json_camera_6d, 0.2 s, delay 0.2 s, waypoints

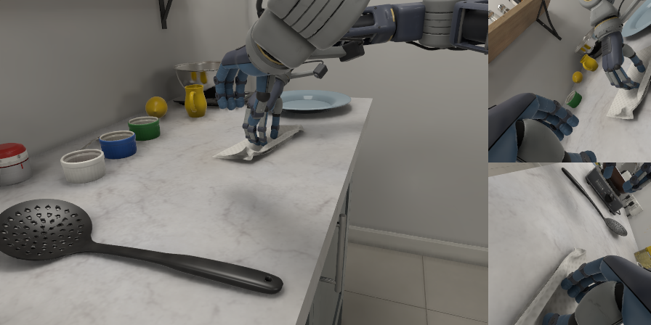R 49 -52 751, 4 92 38, -56 34 -76, 33, tips 13 17 105, 17 62 105, 3 62 105, -10 62 102. L 1 -78 531, -14 76 63, 50 60 -62, 33, tips 13 -16 104, 18 -62 105, 3 -62 106, -11 -63 102. Camera 1167, -4 -92 -38
{"right": {"position": [0.049, -0.052, 0.751], "rotation": [0.826, 0.182, -0.533, -0.561, 0.338, -0.756], "gripper": 0.033, "thumb": [0.013, 0.017, 0.105], "index": [0.017, 0.062, 0.105], "middle": [0.003, 0.062, 0.105], "ring": [-0.010, 0.062, 0.102]}, "left": {"position": [0.001, -0.078, 0.531], "rotation": [0.858, -0.227, 0.461, 0.495, 0.605, -0.623], "gripper": 0.033, "thumb": [0.013, -0.016, 0.104], "index": [0.018, -0.062, 0.105], "middle": [0.003, -0.062, 0.106], "ring": [-0.011, -0.063, 0.102]}}

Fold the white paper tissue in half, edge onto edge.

{"right": {"position": [0.049, -0.043, 0.755], "rotation": [0.829, 0.180, -0.530, -0.558, 0.338, -0.758], "gripper": 0.033, "thumb": [0.012, 0.016, 0.104], "index": [0.018, 0.062, 0.105], "middle": [0.003, 0.062, 0.105], "ring": [-0.010, 0.063, 0.102]}, "left": {"position": [0.002, -0.077, 0.530], "rotation": [0.853, -0.229, 0.468, 0.502, 0.604, -0.619], "gripper": 0.033, "thumb": [0.012, -0.016, 0.104], "index": [0.018, -0.062, 0.105], "middle": [0.003, -0.061, 0.106], "ring": [-0.010, -0.063, 0.102]}}
